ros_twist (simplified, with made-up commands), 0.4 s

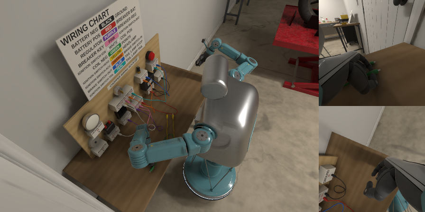R 393 -457 967, 44 80 -41, 9 -49 -87, 10, tips 17 29 107, 18 65 108, 7 43 74. L 361 378 807, 6 58 -81, 99 -11 0, 1, tips 18 -35 106, 19 -58 108, 7 -44 66. Base. Camera 15 678 1927, 35 -52 -78, -87 -49 -6

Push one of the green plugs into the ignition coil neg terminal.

right_twist: {linear: {x: 0.000, y: 0.000, z: 0.000}, angular: {x: 0.00, y: 0.00, z: 0.00}}
right_gripper: {position: 0.010}
right_thumb: {thumb_x: 0.000, thumb_y: 0.000, thumb_z: 0.000}
right_index: {index_x: 0.000, index_y: 0.000, index_z: 0.000}
right_middle: {middle_x: 0.000, middle_y: 0.000, middle_z: 0.000}
left_twist: {linear: {x: 0.044, y: 0.018, z: 0.075}, angular: {x: -0.09, y: -0.21, z: -0.48}}
left_gripper: {position: 0.000}
left_thumb: {thumb_x: 0.001, thumb_y: 0.009, thumb_z: 0.003}
left_index: {index_x: -0.002, index_y: -0.007, index_z: 0.002}
left_middle: {middle_x: 0.000, middle_y: -0.001, middle_z: -0.001}
cmd_vel: {linear: {x: 0.000, y: 0.000}, angular: {z: 0.000}}
